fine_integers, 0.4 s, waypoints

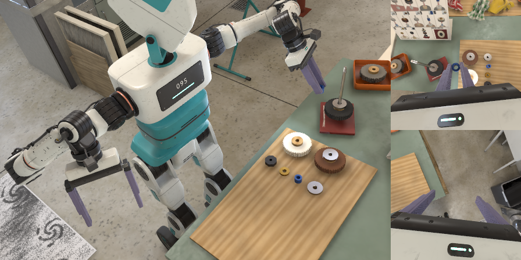R 367 -443 339, 31 -14 -94, -42 -91 0, 128. L 471 325 281, 48 13 -87, 27 -96 0, 24. Camera 982 -548 1166, -57 39 -72, 68 72 -15
36716,-44273,33913,29532,-6503,5189,12800,47098,32524,28112,-29430,-4081,-7893,2447

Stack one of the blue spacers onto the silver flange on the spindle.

36738,-44274,33977,29527,-6495,5204,12800,47202,39135,31015,-29048,-5049,-7802,1863
